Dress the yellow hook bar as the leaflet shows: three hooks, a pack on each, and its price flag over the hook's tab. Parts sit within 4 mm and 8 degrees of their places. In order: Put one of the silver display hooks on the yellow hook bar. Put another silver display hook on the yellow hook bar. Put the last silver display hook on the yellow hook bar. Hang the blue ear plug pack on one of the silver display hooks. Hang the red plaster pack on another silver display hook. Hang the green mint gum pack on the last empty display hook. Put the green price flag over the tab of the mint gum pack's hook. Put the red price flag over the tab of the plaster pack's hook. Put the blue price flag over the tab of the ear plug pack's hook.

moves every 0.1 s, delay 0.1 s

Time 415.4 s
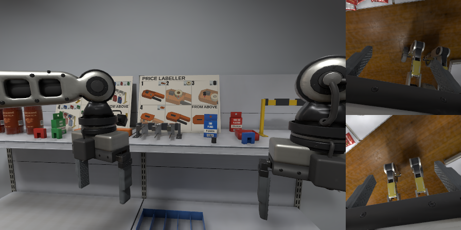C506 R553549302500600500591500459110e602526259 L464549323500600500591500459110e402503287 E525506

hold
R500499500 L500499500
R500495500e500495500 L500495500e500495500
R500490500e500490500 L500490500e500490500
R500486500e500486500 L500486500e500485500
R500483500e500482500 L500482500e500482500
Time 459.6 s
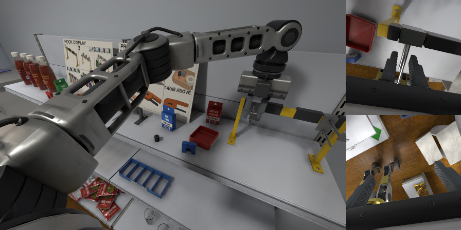C532 R631536232500600500576500435110e613513170 L561560344500600501588500453022e490517332 E541532

L500464501
L499472500e504485493
L499484500e503489495
L500493500
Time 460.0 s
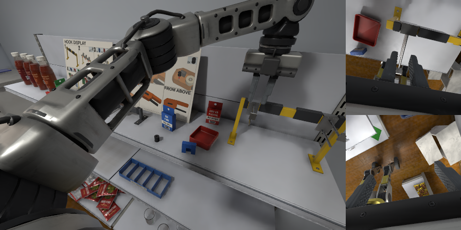C532 R631537232500600500576500435110e612513170 L560547344501600501588500453022e492511329 E541532

hold
hold
hold
L487504505500500500528
L473506510
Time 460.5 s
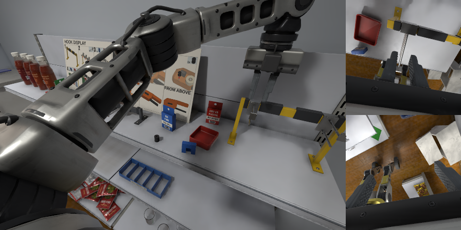C532 R631536232500600500576500435110e612513170 L560546344501600501588500453022e492509328 E541532

L464507514500500500500
L462507514
L458509516
L453510518e454506510
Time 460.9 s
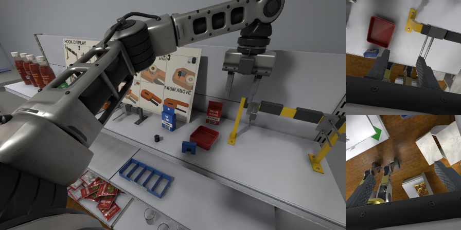C532 R631536232500600500576500435110e613513170 L547549349501600501588500453050e478512334 E541532

L451510519500500500500e454506507
L452509518e456509504
L452511518e457511501
L451511518e457511498
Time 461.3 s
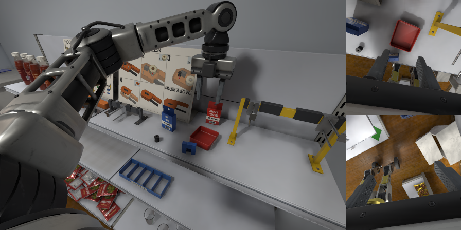C532 R631537232500600500576500435110e613513170 L527554357501600502588500453050e458515337 E541532

L450511518e459511496
L450511518
L453510519
L455508520501500500500
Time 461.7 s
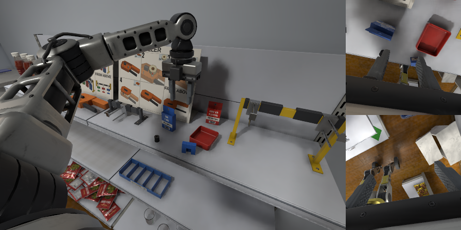C532 R631537232500600500576500435110e613513170 L505558364501600502588500453050e440520336 E541532

L454509520
L452511519
L452511519
L452511519
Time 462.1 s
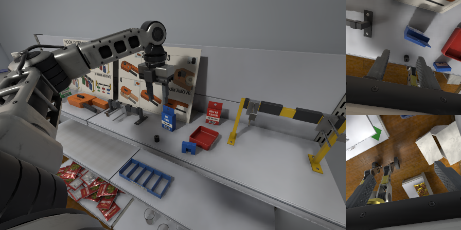C532 R631537232500600500576500435110e613513170 L485563373501600502588500453050e427526331 E541532

L452511518
L453511517
L453510517
L453510516
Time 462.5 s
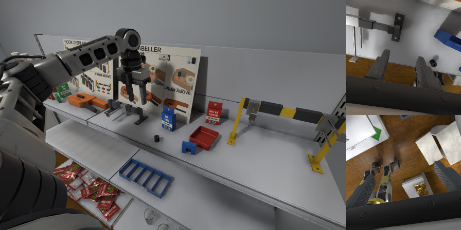C532 R631537232500600500576500435110e613513170 L465567381501600502588500453050e418530326 E541532

L457508514
L464506512
L470505511
L475505510
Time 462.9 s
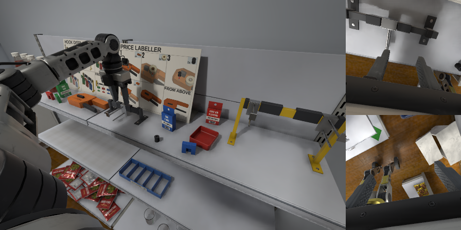C532 R631537232500600500576500435110e613513170 L446571387501600502588500453050e413532323 E541532

L485504507
hold
L500500500
hold
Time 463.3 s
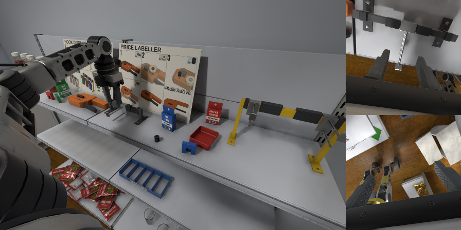C532 R631537232500600500576500435110e613513170 L439572389501600502588500453050e413533323 E541532

L500501500501500500476
L500508501
L500516502
L500523501
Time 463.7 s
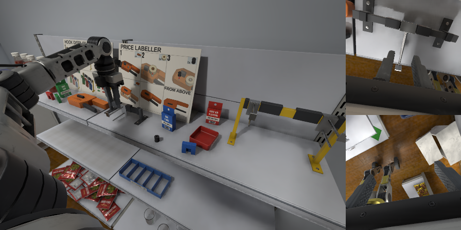C532 R631537232500600500576500435110e613513170 L439574390501600503588501453026e412533322 E541532

L500527501
L500528501
L500526500
L500522500
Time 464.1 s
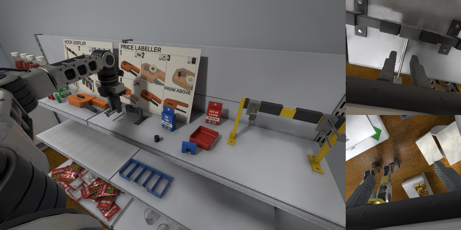C532 R631537232500600500576500435110e613513170 L439585390501600503588501453026e412534322 E541532

L500517500
L500510500
L500506500
hold
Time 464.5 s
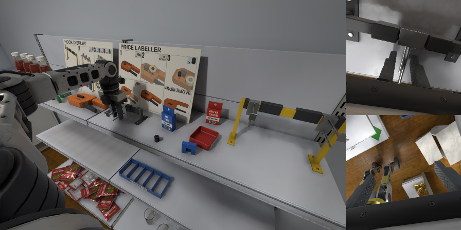C532 R631537232500600500576500435110e613513170 L439592390501600503588501453026e412535322 E541532

hold
L500500501500500500474
hold
L500500500
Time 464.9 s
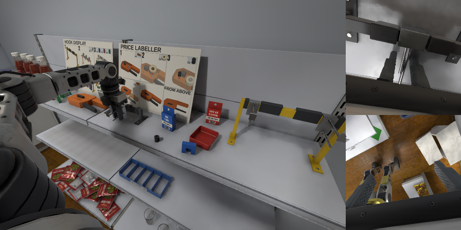C532 R631537232500600500576500435110e613513170 L439593390501600503588501453012e412535322 E541532

hold
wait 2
L500490500
L500479500
L499470497
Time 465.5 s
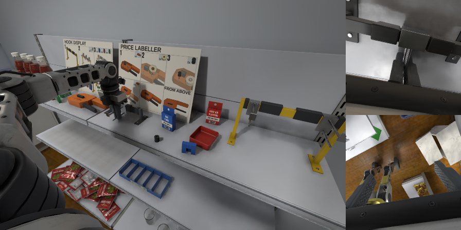C532 R631537232500600500576500435110e613513170 L439591390501600503588501453004e412535322 E541532

L499468493
L505470488
L517475485
L531480483
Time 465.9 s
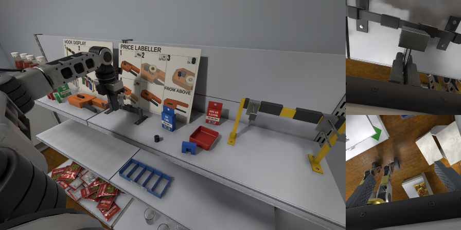C532 R631537232500600500576500435110e613513170 L440579387501600503588501453004e410534320 E541532

L542484482
L549485480
L551485478
L550484478
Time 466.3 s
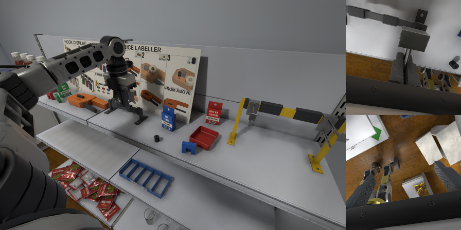C532 R631537232500600500576500435110e613513170 L456571380501600503588501453004e413533323 E541532

L550484479e521489514
L551486480
L551488481
L551488480
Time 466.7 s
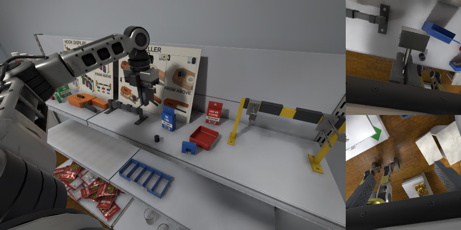C532 R631537232500600500576500435110e613513170 L478564371501600503588501453004e421529328 E541532

L550485479
L549484478
L549483476
L549483477e539485509
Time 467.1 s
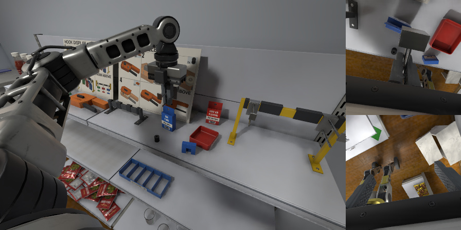C532 R631537232500600500576500435110e612513170 L500559362501600503588501453004e435525335 E541532

L549484478e540484506
L548485478e542485504
L547486478499500500500e542486501
L548486479e543480496
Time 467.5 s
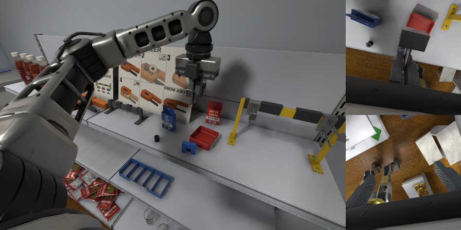C532 R631537232500600500576500435110e612513170 L521552352500600503588501453004e453519338 E541532

L549486480e545479492
L551487480e547484490
L551491480e549491488
L551498479e547495485
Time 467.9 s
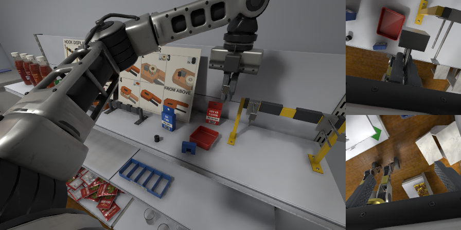C532 R631537232500600500576500435110e612513170 L542546343500600502588501453004e473511335 E541532

L550504477e546497482
L550509478
L548512480
L543514484
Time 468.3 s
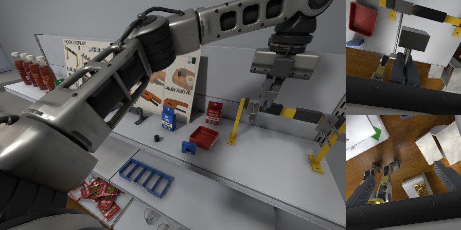C532 R631537232500600500576500435110e613513170 L563547334500600502588501453004e494510327 E541532

L535515490
L522515500
L511515507
L504510507
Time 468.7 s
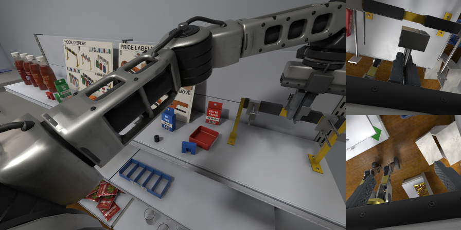C532 R631537232500600500576500435110e612513170 L578553329500600502588501453004e508514319 E541532

hold
hold
hold
hold
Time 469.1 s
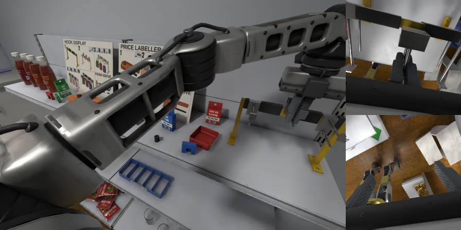C532 R631537232500600500576500435110e612513170 L579556331501600502588500453004e509515319 E541532

L499499501500500499500
L500499502
L501500503
L501502504
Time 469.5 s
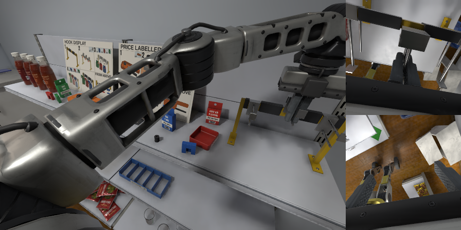C532 R631537232500600500576500435110e613513170 L579556332502600502588500453004e509515319 E541532

L502504503
L502504503
L502504503
L501504503
